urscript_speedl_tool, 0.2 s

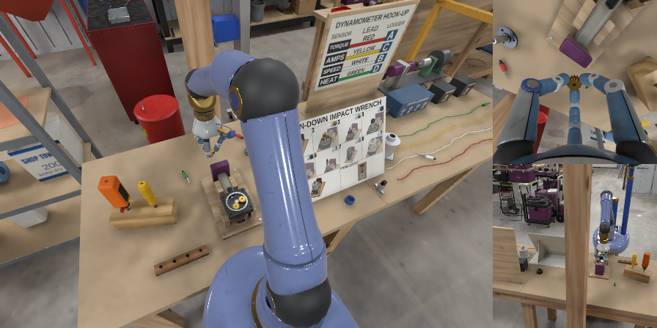R -121 575 543, -1 100 1, -87 0 -50, 19, tips 0 -18 146, 15 8 147, -16 8 146. Base. Camera 733, 0 77 64, 100 0 0

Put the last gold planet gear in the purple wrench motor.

speedl(in_tool([0.272, 0.014, -0.007, 0.01, -0.01, 0.59]), a=5)
rq_move(246)
set_thumb([0.000, 0.000, 0.000])
set_index([0.000, 0.000, 0.000])
set_middle([0.000, 0.000, 0.000])
set_base([0.000, 0.000, 0.00])
